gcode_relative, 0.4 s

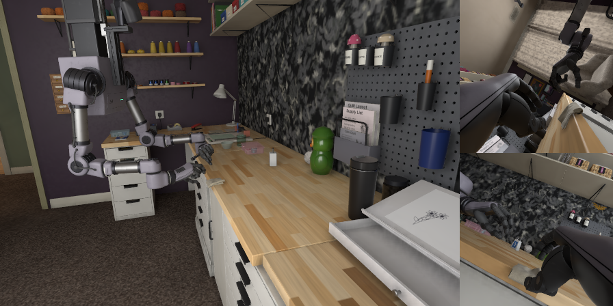R 472 -94 42, 62 50 -61, 60 21 78, 44, tips 15 18 124, 23 76 125, 5 77 125, -11 40 66, -27 38 60. L 513 53 73, 49 -71 -50, 16 64 -75, 19, tips 15 -30 124, 22 -63 126, 5 -64 125, -11 -40 66, -27 -38 59. Base. Camera 660 -1365 495, -2 97 -26, 100 2 -4

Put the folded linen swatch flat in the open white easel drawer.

T1 G91 G1 X-4.9 Y0.4 Z-14.0 A-0.1 B-5.6 C-3.3 S43.9
T2 G91 G1 X0.0 Y0.0 Z0.0 A0.0 B0.0 C0.0 S18.8
